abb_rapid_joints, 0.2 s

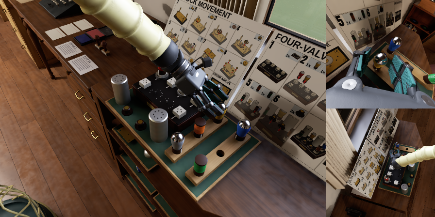R joints 124 -4 6 84 99 47 126, 951 -282 98, 43 -65 -63, -83 -56 1, 58. Torso joints 580. Camera 553 -599 596, 37 58 -73, 84 -54 -1
MoveAbsJ [124.1,-3.8,5.5,84.2,98.9,46.5,125.7], vmax, fine, tool0;
g_MoveTo 58.1;
Set_torso [580.1];

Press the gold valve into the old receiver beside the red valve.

MoveAbsJ [123.4,-3.7,5.3,83.7,98.4,46.2,126.1], vmax, fine, tool0;
